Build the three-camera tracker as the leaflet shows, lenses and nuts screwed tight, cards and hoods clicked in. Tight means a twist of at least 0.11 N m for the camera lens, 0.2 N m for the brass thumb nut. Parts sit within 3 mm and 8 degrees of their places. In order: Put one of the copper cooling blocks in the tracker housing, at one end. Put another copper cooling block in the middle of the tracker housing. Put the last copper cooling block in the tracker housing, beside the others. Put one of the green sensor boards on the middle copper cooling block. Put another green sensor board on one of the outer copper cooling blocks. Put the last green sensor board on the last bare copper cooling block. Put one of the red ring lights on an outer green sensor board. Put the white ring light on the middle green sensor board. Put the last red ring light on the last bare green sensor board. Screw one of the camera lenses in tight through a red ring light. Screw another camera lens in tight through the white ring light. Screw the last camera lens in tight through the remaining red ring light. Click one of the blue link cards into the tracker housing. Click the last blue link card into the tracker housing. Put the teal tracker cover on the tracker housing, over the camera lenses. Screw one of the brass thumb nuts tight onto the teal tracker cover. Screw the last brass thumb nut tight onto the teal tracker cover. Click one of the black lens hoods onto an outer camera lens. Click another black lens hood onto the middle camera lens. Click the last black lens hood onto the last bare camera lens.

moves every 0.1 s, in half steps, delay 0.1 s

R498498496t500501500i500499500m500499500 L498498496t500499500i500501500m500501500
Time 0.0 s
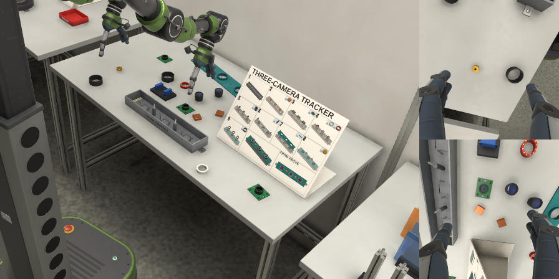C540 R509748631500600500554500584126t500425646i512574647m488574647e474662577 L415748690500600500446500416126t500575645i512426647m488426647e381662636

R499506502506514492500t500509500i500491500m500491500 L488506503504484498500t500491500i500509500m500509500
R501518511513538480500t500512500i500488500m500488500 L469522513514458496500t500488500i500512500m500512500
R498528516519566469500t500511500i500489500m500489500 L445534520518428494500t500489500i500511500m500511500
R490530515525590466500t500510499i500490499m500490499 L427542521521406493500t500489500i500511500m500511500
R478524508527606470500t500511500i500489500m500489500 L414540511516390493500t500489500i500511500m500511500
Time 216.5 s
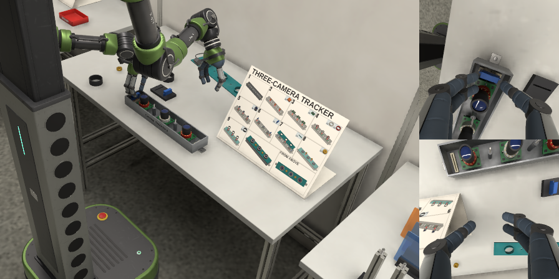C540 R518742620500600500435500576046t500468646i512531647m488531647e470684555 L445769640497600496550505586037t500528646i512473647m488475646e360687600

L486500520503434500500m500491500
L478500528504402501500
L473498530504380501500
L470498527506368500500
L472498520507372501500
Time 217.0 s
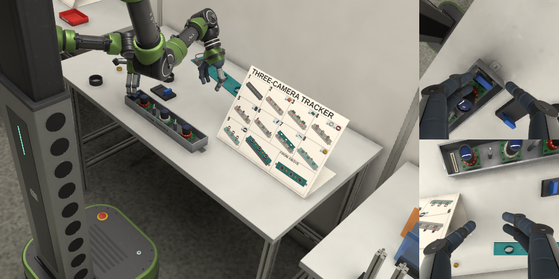C540 R518742620500600500435500576046t500468646i512531647m488531647e470684555 L442769644499600496504504600057t500538646i512464647m488464647e364688602

L476498513506386503500
L483498506504410504500
L487498502503440503500
L494500500501466501500
L496504499
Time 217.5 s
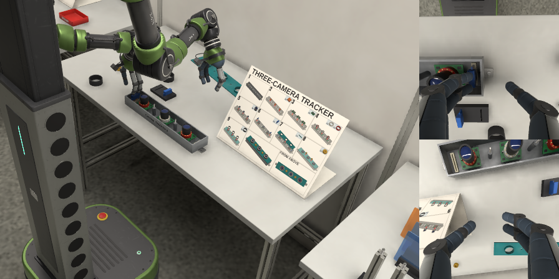C540 R518742620500600500435500576046t500468646i512531647m488531647e470684555 L438769648501600500435501576057t500538646i512464647m488464647e372689604

L499506499
L499508499
L499510499
L499510499
L499512499
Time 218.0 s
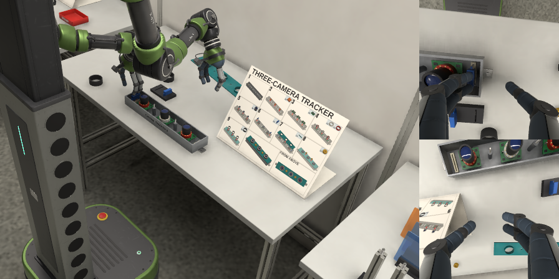C540 R518742620500600500435500576046t500468646i512531647m488531647e470684555 L438770648501600500430500571057t500538646i512464647m488464647e373689604

L499514499m500499500
L499516499
L499516499i500499500
L499518499
hold
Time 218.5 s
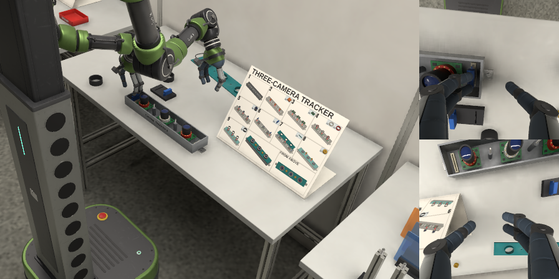C540 R518742620500600500435500576046t500468646i512531647m488531647e470684555 L438771648501600499430501571057t500538646i512464646m488464646e374689605

L499512499m500499501
Li500499501
hold
Li500499502m500498502
hold
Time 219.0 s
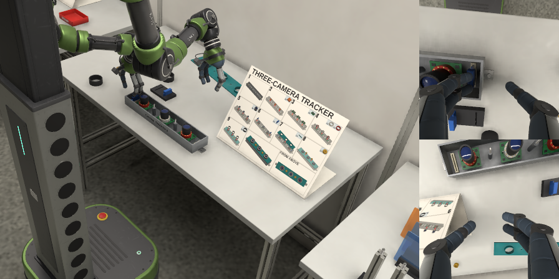C540 R518742620500600500435500576046t500468646i512531647m488531647e470684555 L438772647502600499430502571057t500538646i512464646m488464646e374689605

hold
hold
hold
hold
L496502499t500503500i500496501m500495501
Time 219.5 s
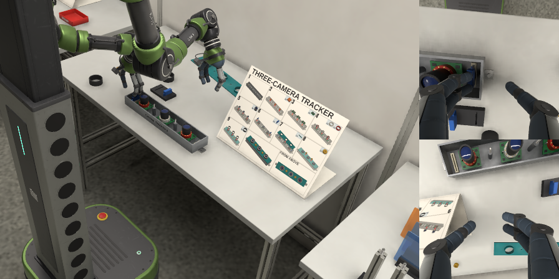C540 R518742620500600500435500576046t500468646i512531647m488531647e470684555 L438772647502600499430502571058t500538646i512463647m488463647e374689605

R494500503500496500500 L497486500t500505500i500493501m500492501
R470500524500482500500 L497454509503508503500t500505500i500493501m500491501
R438498549500464500500 L500422523503520503500m500494500
R407498574501440501500 L502412564501548501500i500500499m500500499
R387498588501422501500 L504424605500574500500m500503499
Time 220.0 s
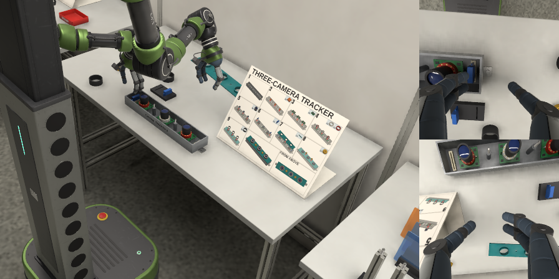C540 R516742622500600500431500573046t500468646i512531647m488531647e468684556 L438768649501600499431501573069t500542646i512457648m488456648e372689604

R378500598501406501500 L504450639500598500500
R378504601501398501500 L505472654503610500500
R379518600501394501500 L505488660504614499500
R385534594503394503500 L507498661504610499500
R399564580503400503500 L505510648507594499500
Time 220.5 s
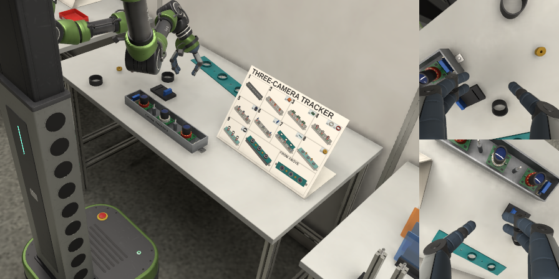C540 R493742641499600499402499521046t500468646i512531647m488531647e461683561 L439756671500600497483503599068t500543646i512458647m488458647e376689604

R416588566503408503500 L504518627508574497500
R442596544503428503500 L502516583506546497500
R465588524503446503500 L502508544
R485560510501468501500
hold
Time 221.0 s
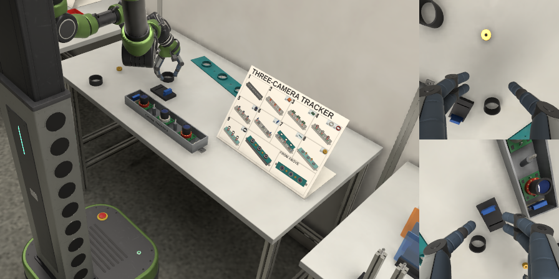C540 R475759656498600498411498455046t500468646i512531647m488531647e458682565 L441759698500600499539501592068t500543646i512458647m488458647e384689613

L500498497501502499500
R501504496
hold
hold
hold
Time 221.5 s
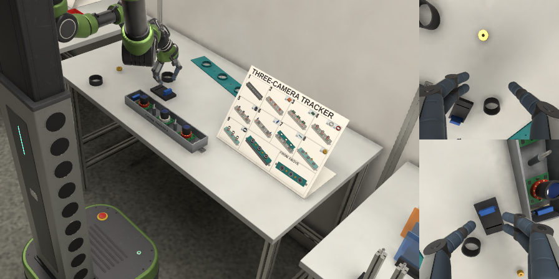C540 R474763657498600498414498449046t500468646i512531647m488531647e458681566 L441759698500600499540500591068t500543646i512458647m488458647e384689613

hold
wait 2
R503518497t500502500i500498500m500498500
R503538497503502500500t500508498i500494499m500494499
R503552497t500503499i500497499m500497499
R501554499t500499500i500499500m500499500
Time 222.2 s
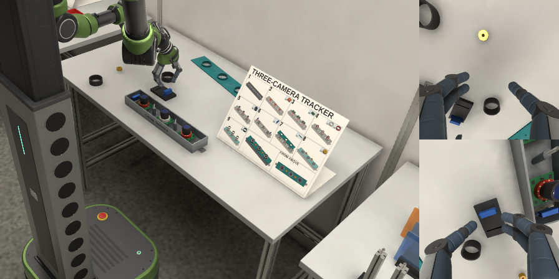C540 R474767657498600499414498449039t500472645i512528646m488528646e458681567 L441759698500600499540500591068t500543646i512458647m488458647e384689613

R501544499t500497501i500502501
R500532497
Ri500501500m500501500
R500506497
hold
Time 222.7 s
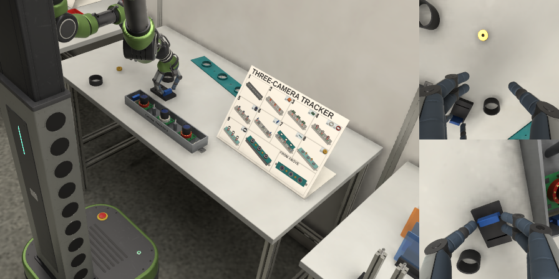C540 R475774657498600499414498450042t500470646i512529647m488529646e458679571 L441759698500600499540500591068t500543646i512458647m488458647e384689613

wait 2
Rt500505500i500495500m500495500
hold
Rt500505500i500495500
Rt500505500i500495500m500495500
Rt500502500i500495500
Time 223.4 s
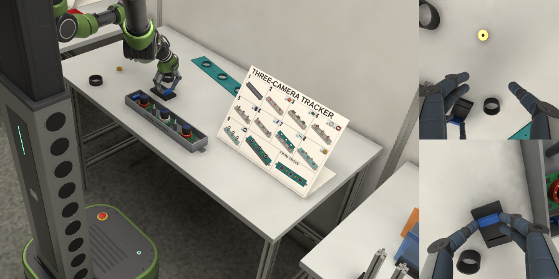C540 R475775657498600499414498450033t500474646i512525647m488525646e458679571 L441759698500600499540500591068t500543646i512458647m488458647e384689613

Rt500502499i500498499m500499500
Rt500505498i500496498m500498499
Rt500507498i500495498m500498499
Rm500497499
Ri500493499
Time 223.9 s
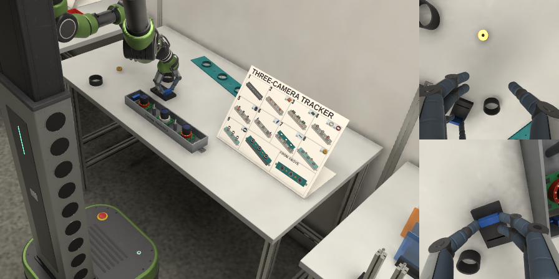C540 R475775657498600499414498450029t500476645i512525646m488521646e458679571 L441759698500600499540500591068t500543646i512458647m488458647e384689613

hold
hold
Ri500492498
R500498497
R500494497
R500488497
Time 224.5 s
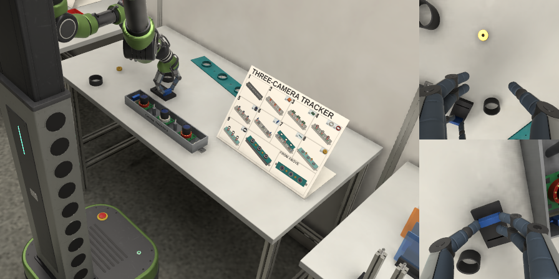C540 R475774657498600499414498450028t500477645i512525647m488519645e458679571 L441759698500600499540500591068t500543646i512458647m488458647e384689613

R500476497
R500464497
R503442491
R507424476
R517414440
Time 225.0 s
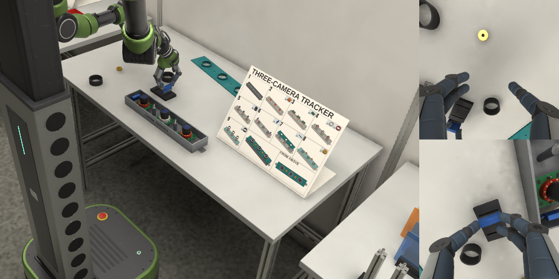C540 R475769657498600500414498450028t500477645i512525647m488519645e458680568 L441759698500600499540500591068t500543646i512458647m488458647e384689613

R529418402499502501500
R537436368 L500498497
R543458348
R546478340499500501500
R548490337
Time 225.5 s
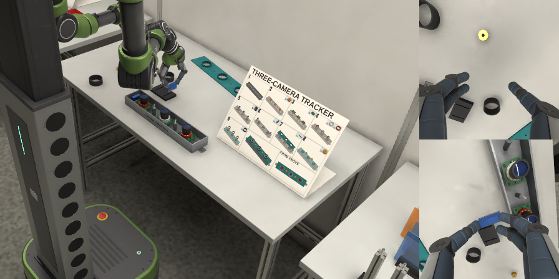C540 R481754635498600500413498450028t500477645i512525647m488519645e458688544 L441759698500600499540500591068t500543646i512458647m488458647e384689613

R551496340499500501500
R554500340
R561500344
R567502347497502500500
R574512354
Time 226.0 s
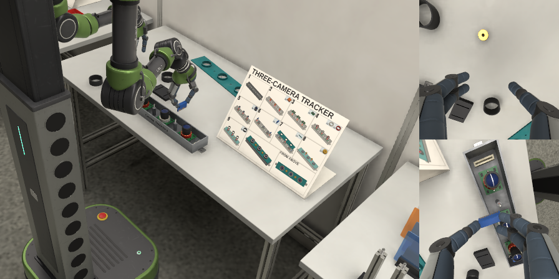C540 R492754605496600499413496450028t500477645i512525647m488519645e453688515 L441759698500600499540500591068t500543646i512458647m488458647e384689613

R577530368
R562560401
R542584435
R521588467
R508572486500500500500
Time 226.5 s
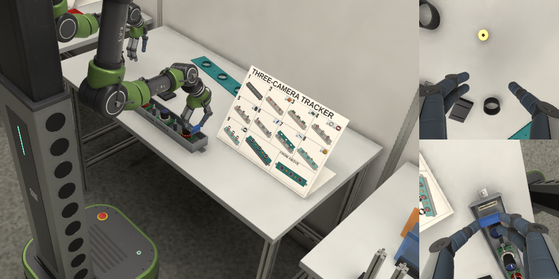C540 R506764580496600498413495451028t500477645i512525647m488519645e440685507 L441759698500600499540500591068t500543646i512458647m488458647e384689613

R503544494
hold
hold
R499502499
R499500499
